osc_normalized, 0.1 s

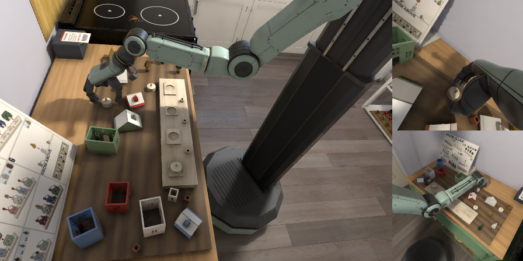R 664 -342 43, 0 1 -100, 92 -39 0, 56, tips 19 19 149, 31 94 150, 8 94 150, -13 49 79. Base. Camera 765 324 695, -41 -47 -78, -86 49 15

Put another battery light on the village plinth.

[0.000, 0.003, -0.013, 0.000, 0.000, 0.000, 0.02, 0.000, 0.000, 0.000, 0.000, 0.000, 0.000, 0.000, 0.000, 0.000, 0.000, 0.000, 0.000, 0.000, 0.000, 0.000]
